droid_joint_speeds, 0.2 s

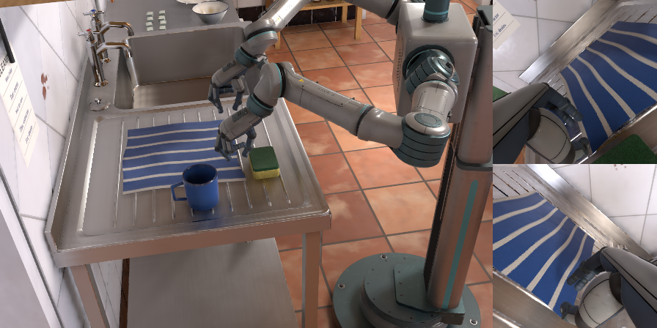R joints 114 6 70 80 67 68 -135, 591 130 960, -1 3 -100, 96 27 0, 26, tips 15 27 122, 24 68 123, 7 68 123, -9 31 78, -18 32 70. L joints 124 84 65 116 -86 -86 76, 527 354 961, -1 0 -100, -96 -28 1, 26, tips 16 -27 122, 23 -68 123, 6 -68 122, -8 -31 78, -18 -32 71. Torso joints 736. Camera 295 1423 1720, 16 -79 -59, -99 -15 -5

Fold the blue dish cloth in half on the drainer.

[-0.05, -0.01, -0.03, -0.01, -0.03, -0.05, 0.04, 0.72, 0.000, 0.000, 0.000, 0.000, 0.000, 0.000, 0.000, 0.000, 0.000, 0.000, 0.000, 0.000, 0.000, 0.000, 0.000, -0.04, 0.00, -0.04, 0.01, -0.08, 0.07, 0.01, 0.72, 0.000, 0.000, 0.000, 0.000, 0.000, 0.000, 0.000, 0.000, 0.000, 0.000, 0.000, 0.000, 0.000, 0.000, 0.000, 0.000]
